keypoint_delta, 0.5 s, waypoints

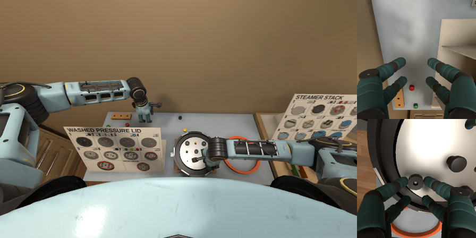R 155 639 121, 8 100 3, -25 -1 97, 23, tips 18 -20 131, 19 19 131, -19 17 131, -19 -18 131. L -170 573 340, 0 100 0, -3 0 -100, 34, tips 18 25 131, 19 -25 131, -19 -25 131, -19 25 131. Base. Head 0 60. Camera 730, 0 87 49, 100 0 0

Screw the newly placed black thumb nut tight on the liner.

R497502491466500506522500450t500513495i500480492m500479491r500521491 L501500500500500505499500496t500501500i500500500m500500500r500500500 B500500500
